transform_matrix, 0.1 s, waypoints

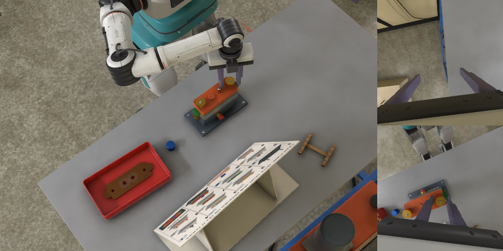R 438 -118 1042, 0 0 -100, 55 83 0, 41. L 493 453 1059, 0 0 -100, 0 -100 0, 128. Base. Camera 1082 -727 2562, -36 24 -90, 65 76 -6
right matrix: -0.835 0.551 0.002 0.438 0.551 0.835 0.004 -0.118 0.001 0.005 -1.000 1.042; gripper: 0.041
left matrix: 1.000 0.001 0.001 0.493 0.001 -1.000 0.000 0.453 0.001 0.000 -1.000 1.059; gripper: 0.128
base: 0.000 0.000 0.000

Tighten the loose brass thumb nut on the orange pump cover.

right matrix: -0.948 0.319 0.002 0.438 0.319 0.948 0.003 -0.118 -0.001 0.003 -1.000 1.042
base: 0.000 0.000 0.001
